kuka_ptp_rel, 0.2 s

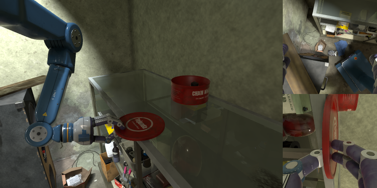R joints 76 -8 117 61 103 35, 350 -379 281, 61 -78 -17, 10 -13 99, 0, tips 0 -6 145, 12 10 146, -12 10 146. L joints 172 7 82 9 -70 48, 571 212 812, 33 -25 -91, -61 -79 0, 126, tips 0 75 145, 12 -74 147, -12 -74 147. Torso joints 833. Camera -102 -622 600, 88 31 -36, 32 -95 -5

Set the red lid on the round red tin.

R: PTP_REL {A1 0.32, A2 0.20, A3 0.25, A4 1.37, A5 2.38, A6 0.44}
R: GRIP(0.4)
